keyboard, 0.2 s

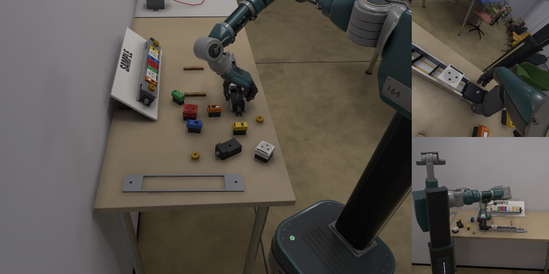R 122 703 908, 1 100 1, 100 -1 5, 53, tips 14 13 124, 24 81 126, 6 81 125, -10 42 58, -22 41 53. Base. Camera 744, 1 70 71, 100 -2 0

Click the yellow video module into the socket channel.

> d1 r21 s10 z8 index 0 -1 0 middle 0 -2 0 ring 0 0 4 little -1 1 3
